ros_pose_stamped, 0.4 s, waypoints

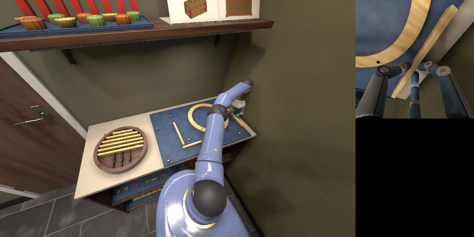R 478 -492 898, -1 -5 -100, 0 -100 5, 15, tips 0 -17 146, 13 8 145, -12 8 145. Base. Camera 15 124 1530, 65 -23 -73, -33 -94 0
pose: {position: {x: 0.4783, y: -0.4922, z: 0.8981}, orientation: {x: 1.000, y: 0.002, z: -0.003, w: 0.024}}
gripper: {position: 0.0151}
thumb: {thumb_x: 0.0000, thumb_y: -0.0174, thumb_z: 0.1462}
index: {index_x: 0.0128, index_y: 0.0080, index_z: 0.1455}
middle: {middle_x: -0.0119, middle_y: 0.0077, middle_z: 0.1454}
base: {forward: 0.0000, left: 0.0000, turn_left: 0.000}

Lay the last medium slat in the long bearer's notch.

pose: {position: {x: 0.4749, y: -0.4316, z: 0.9552}, orientation: {x: 0.997, y: 0.070, z: -0.004, w: 0.023}}
gripper: {position: 0.0111}
thumb: {thumb_x: 0.0000, thumb_y: -0.0149, thumb_z: 0.1453}
index: {index_x: 0.0120, index_y: 0.0072, index_z: 0.1444}
middle: {middle_x: -0.0114, middle_y: 0.0058, middle_z: 0.1451}
base: {forward: -0.0001, left: 0.0002, turn_left: 0.000}
